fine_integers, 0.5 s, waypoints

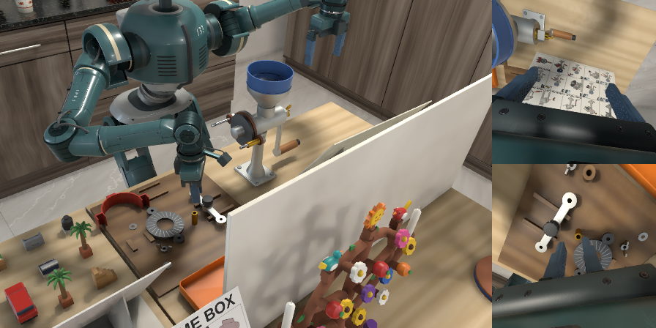R 482 -200 894, 4 9 -100, 73 -68 -3, 26. L 440 265 1150, 0 0 -100, 0 100 0, 110. Base. Camera 1192 -697 1682, -58 54 -62, 64 77 7
48232,-20015,89439,-28162,-12310,-1138,2611,44027,26481,114992,-30,31415,-17,11000,0,0,0

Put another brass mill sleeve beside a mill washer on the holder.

47970,-15091,93494,-20607,-13067,-7659,2611,44024,26463,114958,-29,31415,-11,11000,-42,16,-1
